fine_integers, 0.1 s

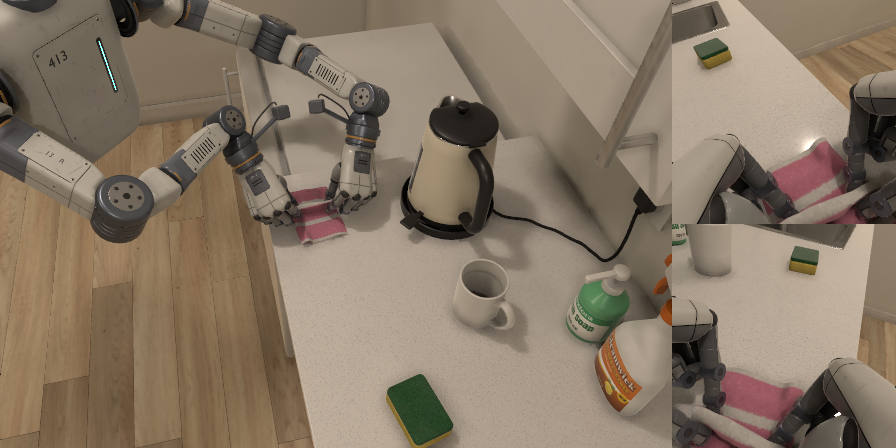R 419 126 923, 29 34 -89, 75 -66 -1, 2, tips 18 27 124, 18 43 122, 7 45 62, -10 43 56, -22 41 51. L 465 174 924, -30 -27 -91, -68 73 0, 3, tips 18 -26 124, 19 -43 123, 6 -45 63, -10 -43 56, -22 -41 51. Camera 869 -461 1782, -34 55 -77, 85 53 0
41900,12627,92320,-26250,-11799,-6205,202,1788,2668,12395,1812,4251,12248,662,4489,6244,-1039,4321,5571,-2183,4146,5102,46537,17414,92406,10068,-25549,2099,282,1792,-2619,12407,1851,-4314,12271,638,-4486,6264,-995,-4293,5599,-2169,-4148,5083

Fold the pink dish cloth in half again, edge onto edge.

42009,12469,92112,-26340,-11817,-6187,0,1522,3350,12296,1871,3824,12051,663,4490,6234,-1060,4356,5541,-2139,4142,5105,46533,17413,92206,10066,-25564,2119,0,1584,-3232,12300,1830,-3916,12130,639,-4488,6255,-1025,-4249,5623,-2104,-4070,5153
